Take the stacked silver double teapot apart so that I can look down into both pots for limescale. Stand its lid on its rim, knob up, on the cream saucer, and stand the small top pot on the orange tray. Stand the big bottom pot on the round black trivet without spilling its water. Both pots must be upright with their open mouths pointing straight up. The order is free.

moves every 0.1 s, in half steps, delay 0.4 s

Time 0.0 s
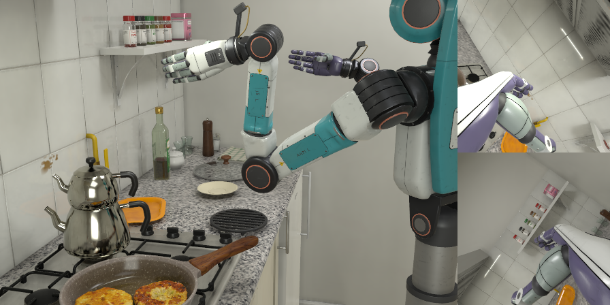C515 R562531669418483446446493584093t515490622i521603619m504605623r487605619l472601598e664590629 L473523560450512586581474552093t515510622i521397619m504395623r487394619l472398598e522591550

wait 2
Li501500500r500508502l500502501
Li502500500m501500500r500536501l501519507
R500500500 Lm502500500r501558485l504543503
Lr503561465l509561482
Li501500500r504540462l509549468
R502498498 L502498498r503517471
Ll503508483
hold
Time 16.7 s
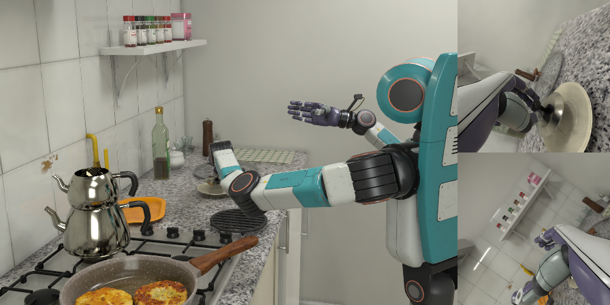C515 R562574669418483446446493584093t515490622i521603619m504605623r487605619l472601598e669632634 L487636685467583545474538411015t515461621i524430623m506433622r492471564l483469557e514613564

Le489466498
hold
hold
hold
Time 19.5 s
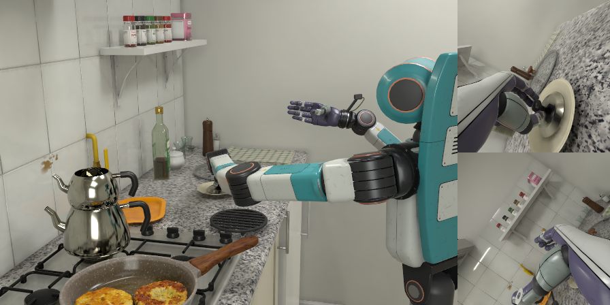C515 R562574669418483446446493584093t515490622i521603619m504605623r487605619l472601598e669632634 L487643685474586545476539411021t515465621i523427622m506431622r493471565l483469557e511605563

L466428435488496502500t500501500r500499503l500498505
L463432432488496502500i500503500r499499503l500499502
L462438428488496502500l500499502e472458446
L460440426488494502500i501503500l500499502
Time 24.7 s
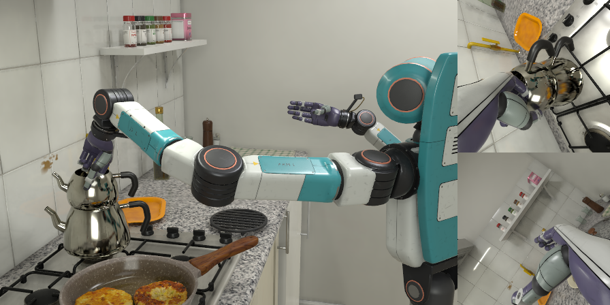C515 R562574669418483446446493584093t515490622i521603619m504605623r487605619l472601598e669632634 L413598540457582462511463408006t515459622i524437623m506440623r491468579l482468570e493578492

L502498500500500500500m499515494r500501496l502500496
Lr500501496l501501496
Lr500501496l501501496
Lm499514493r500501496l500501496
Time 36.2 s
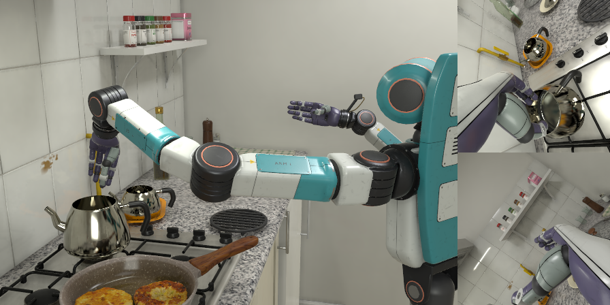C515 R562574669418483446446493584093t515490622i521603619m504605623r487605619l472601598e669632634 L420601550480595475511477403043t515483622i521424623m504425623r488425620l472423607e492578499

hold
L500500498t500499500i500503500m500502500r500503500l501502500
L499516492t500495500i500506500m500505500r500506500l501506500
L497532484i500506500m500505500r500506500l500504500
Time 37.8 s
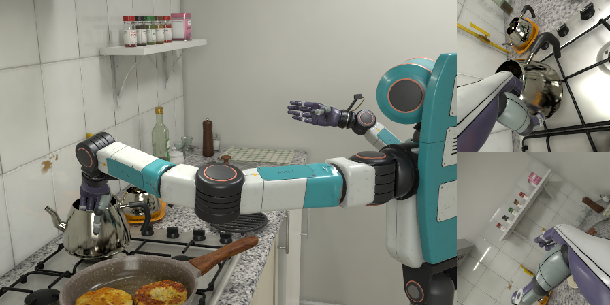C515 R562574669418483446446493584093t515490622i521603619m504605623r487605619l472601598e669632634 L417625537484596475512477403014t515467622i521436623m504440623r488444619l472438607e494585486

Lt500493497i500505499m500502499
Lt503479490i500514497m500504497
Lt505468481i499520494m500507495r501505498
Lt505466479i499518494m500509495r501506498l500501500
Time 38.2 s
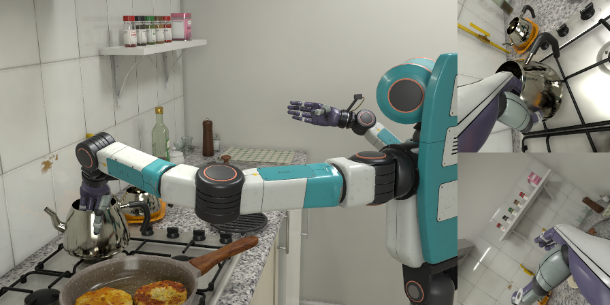C515 R562574669418483446446493584093t515490622i521603619m504605623r487605619l472601598e669632634 L417625537484596475512477403007t515463622i521436623m504445623r487447620l472436607e494585486

L502498502t505465479i500512496m501511495r501506497
Lt504468482i500509497m501510496
Lt503473486i500505499m501508497r501505498
Lt504469483i499507498m500509496
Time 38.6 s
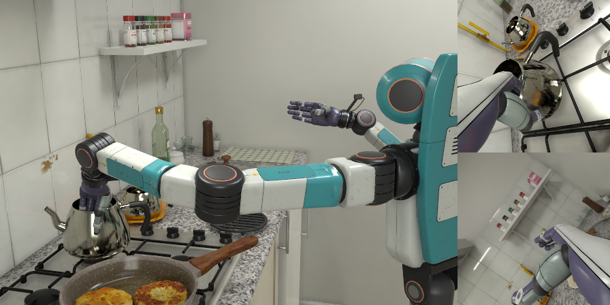C515 R562574669418483446446493584093t515490622i521603619m504605623r487605619l472601598e669632634 L417625536484595475512476404000t516460621i520446621m504448622r488447619l473435607e494585486

Lt505466480i500509497m501510495
Lt505464478i500510496m501510494r500506498l500501500
L502496502
L502490502t505465478m503510494
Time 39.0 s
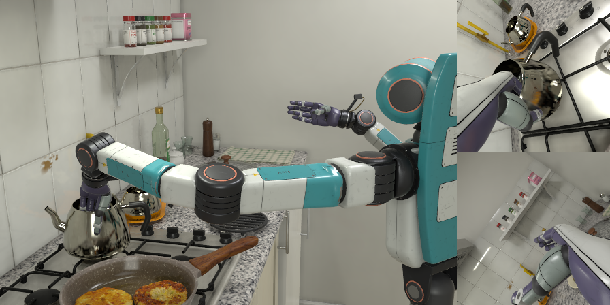C515 R562574669418483446446493584093t515490622i521603619m504605623r487605619l472601598e669632634 L417625537484595474512476404000t516460622i520446621m504449622r488447619l473436607e494585487

L500480502m503511494r501507497
L500468500
L502456500
L504450501
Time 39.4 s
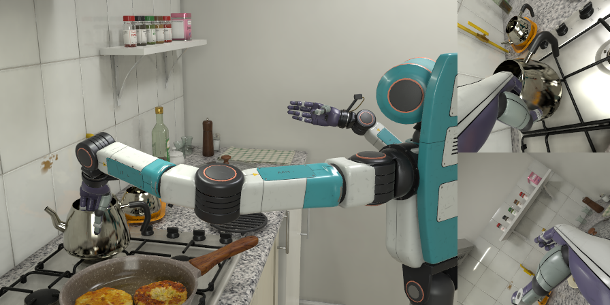C515 R562574669418483446446493584093t515490622i521603619m504605623r487605619l472601598e669632634 L418625537484595474512476404000t516459621i521446621m502449622r487447619l473436607e494585487

L504450501
L502466502
L502482502t504465478i500509497r502508497
hold
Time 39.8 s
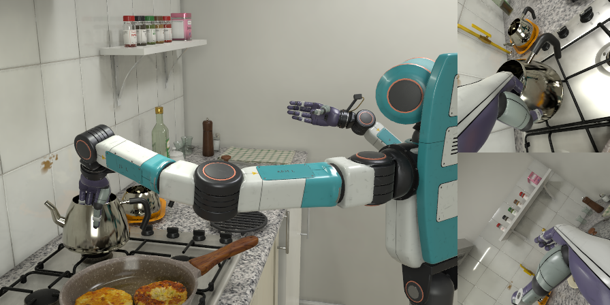C515 R561574669418483446446493584093t515490622i521603619m504605623r487605619l472601598e669632634 L417621537484595473511475404000t516460622i521446621m504449622r487447619l473436608e494584488

L502490500506500501500
L502490500509500502500
hold
hold
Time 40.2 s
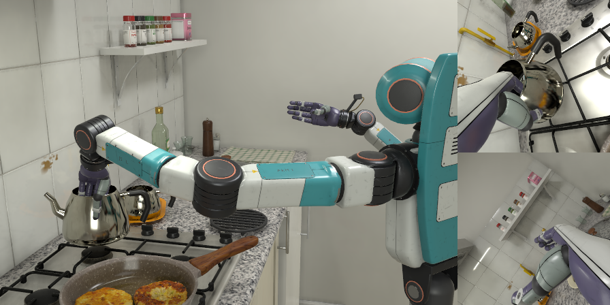C515 R561574669418483446446493584093t515490622i521603619m504605623r487605619l472601598e669632634 L417616537484595473511475404000t516460622i521446621m504449622r488446620l473436608e493583489

L504492499506500501500i499509497r501509496l498501500
hold
L509488506506502501500
L523486516504506501500
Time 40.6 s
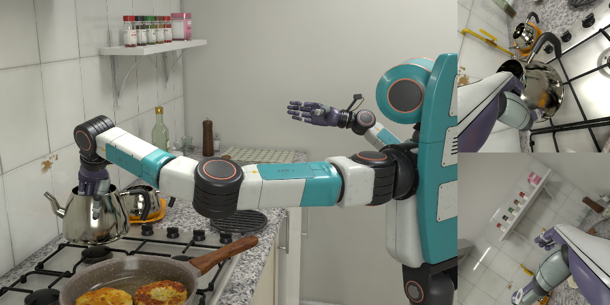C515 R561574669418483446446493584093t515490622i521603619m504605623r487605619l472601598e669632634 L417615537484595475512476403000t516460622i521446621m504449622r488446620l473436608e494583489

L540484527504512501500
L554482537506516501500
L561480544506518501500
L568482549504518501500
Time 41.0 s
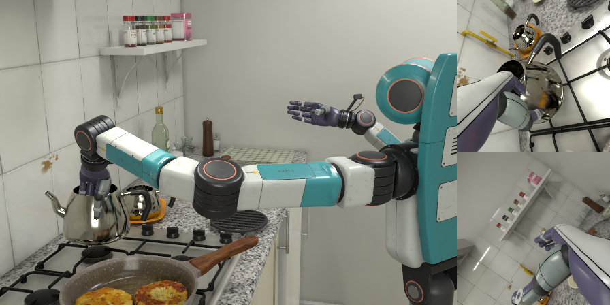C515 R561574669418483446446493584093t515490622i521603619m504605623r487605619l472601598e669632634 L418615538484596476510477403000t516460622i521446621m504449622r488447619l473436608e494583488

L573484552506518501500
L573486554506520501500
L573488554506520501500
L573490554506518499500t503464477i499508497l500501500
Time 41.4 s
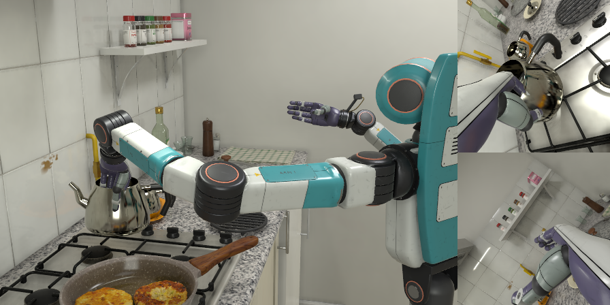C515 R561574669418483446446493584093t515490622i521603619m504605623r487605619l472601598e669632634 L430613546480595478499477403000t516460622i521446621m504449622r488447619l472436608e495583485

L573490552506518499500e496496509
L573492552504520499500e494494511
L573494552506520499500e493496516
L573496554506518499500e493498518
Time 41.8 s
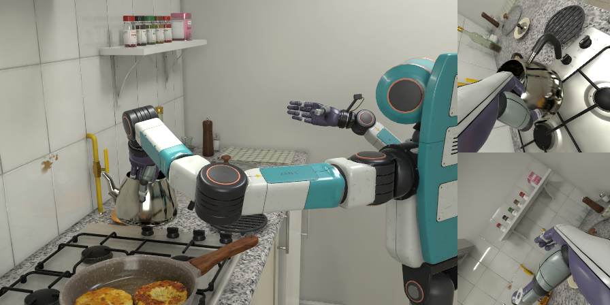C515 R561574669418483446446493584093t515490622i521603619m504605623r487605619l472601598e669632634 L445612558477595481485477404000t516460622i521446621m504449622r488447619l472436608e495584483

L573498552506518499500i500507498l498502500e492498522
L573498552506520499500e493498526
L574500549506520499500e493498528
L573504552506520499500e492496532
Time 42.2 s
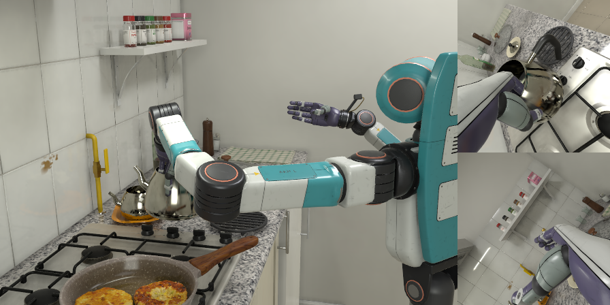C515 R561575669418483446446493584093t515490622i521603619m504605623r487605619l472601598e669632634 L461613570475595484471477407000t516460622i520446621m504449622r488447619l473435608e495584486

L570510550506520499500
L570512550506522499500
L565516545506522499500
L556520540506522499500
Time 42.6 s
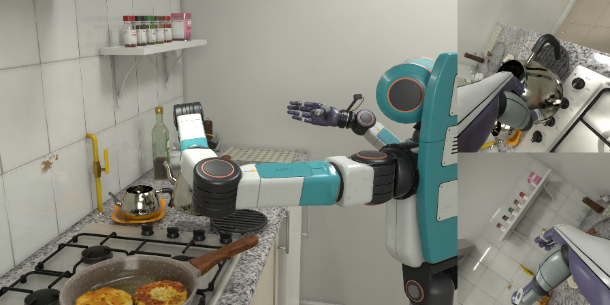C515 R561574669418483446446493584093t515490622i521603619m504605623r487605619l472601598e669632634 L476614582472595488457476413000t516460622i520446621m504449622r488447619l472436608e493584491

L544522531506518497500
L532520521506514497500
L520512511504510497500
L511500504
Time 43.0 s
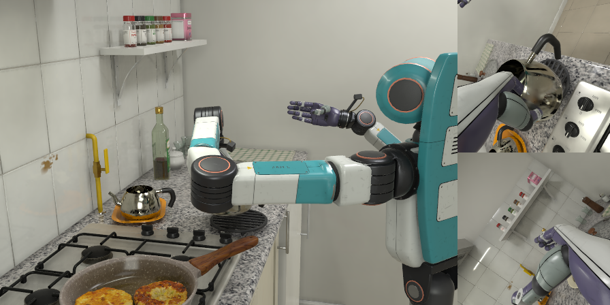C515 R562574669418483446446493584093t515490622i521603619m504605623r487605619l472601598e669632634 L490619593470595493444476421000t516460622i520446621m504449622r488447619l472436608e491584499

hold
L502492498t502464477l499502500
L502492498505500495500
hold
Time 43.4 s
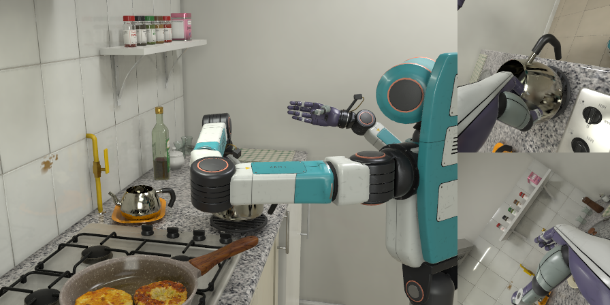C515 R561574669418483446446493584093t515490622i521603619m504605623r487605619l472601598e669632634 L496624597470595495436476427000t516460622i520446621m504449622r488447619l473436608e491586504

hold
L502494500504500497500
L504498497503500495500
L506500497501500494500i501506498l499503500
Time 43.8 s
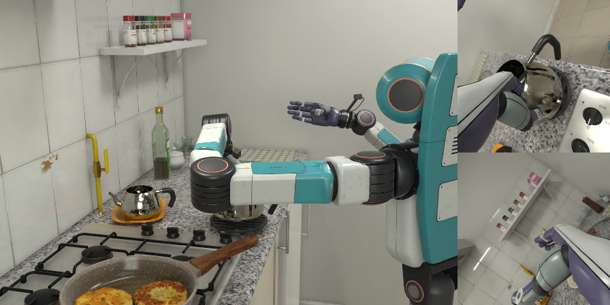C515 R561574669418483446446493584093t515490622i521603619m504605623r487605619l472601598e669632634 L496624597471596496436477427000t516460622i520446621m504449622r488447619l473436608e491586504

L506500497501500494500
L504500499
L504500499501500496500
L504500497
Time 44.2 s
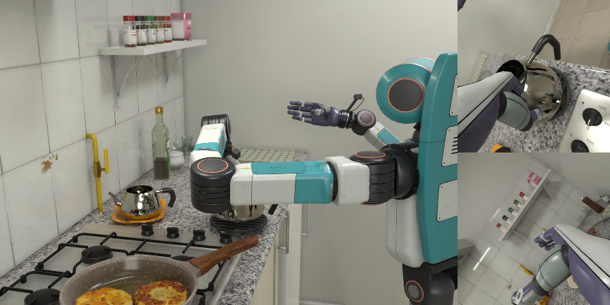C515 R561574669418483446446493584093t515490622i521603619m504605623r487605619l472601598e669632634 L496625597472596495436477427000t516460622i520446621m504449622r488447619l473437608e491587504

L504500497503500495500t501464477i499506498l499503500
L504500499
L502500500
L502502500l500505499
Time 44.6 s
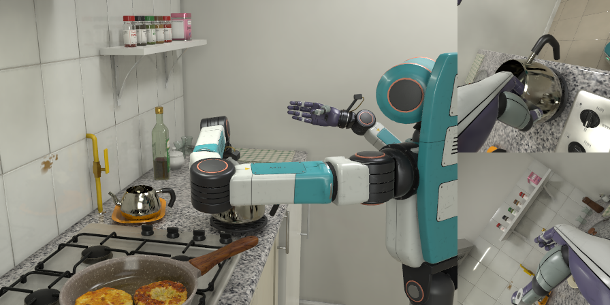C515 R561574669418483446446493584093t515490622i521603619m504605623r487605619l472601598e669632634 L497627597473596493435477427000t516460622i521445621m504449622r488448619l473438608e491587505

L502502498
L504502497
L504504499r500506497l499500500
L502492500
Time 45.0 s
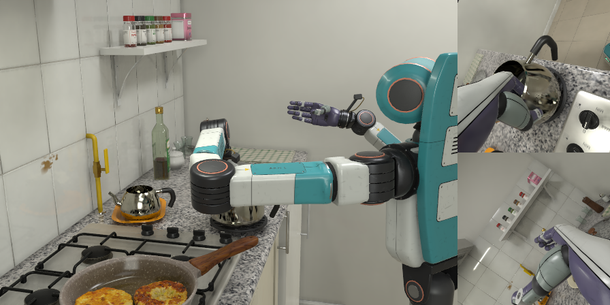C515 R561574669418483446446493584093t515490622i521603619m504605623r487605619l472601598e669632634 L497629597474596493435477427000t516460622i521445621m504450622r488449619l472439608e491588505

hold
hold
hold
hold
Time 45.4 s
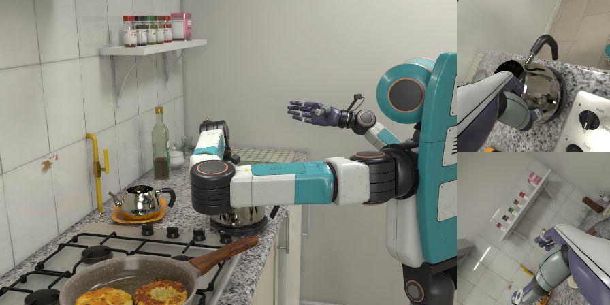C515 R562574669418483446446493584093t515490622i521603619m504605623r487605619l472601598e669632634 L497630597475596493435478427000t516460622i521445621m504450622r488449619l473441607e491588505

hold
L504492499t501470483i500505499m501508496r501505498
L504496499500500502500t499488495i500502500m501503499r500502499
L504496499t500501500i500499500m500499500r500499500l500499500
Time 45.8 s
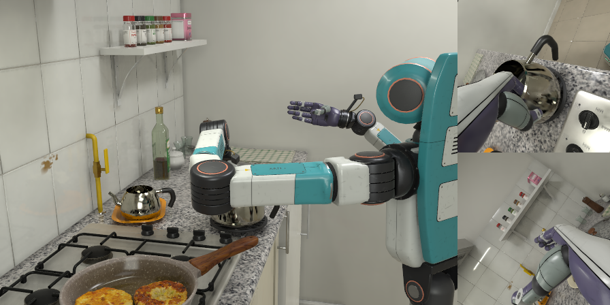C515 R562574669418483446446493584093t515490622i521603619m504605623r487605619l472601598e669632634 L497629597474596493435477427000t516460622i521445621m504450622r487448619l473440608e491588505

L504494499
Li500499500r500499500l500499500
Lt499499499m500498500r500498500l500499500
Lt499500499i500499500m500497500r500497500l500498500
